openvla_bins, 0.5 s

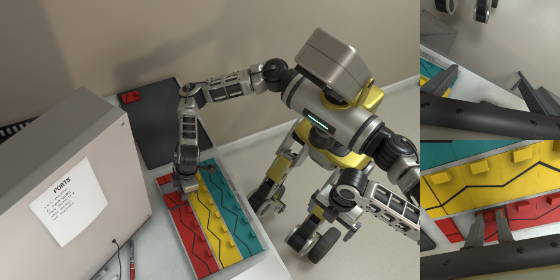R -92 182 1293, -13 65 75, 39 73 -56, 21. L 332 230 1060, -1 61 79, 69 58 -43, 110. Base. Camera 1176, 1 -61 -80

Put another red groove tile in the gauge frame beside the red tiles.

134 134 129 136 140 119 0 128 128 128 128 128 128 255 128 128 128
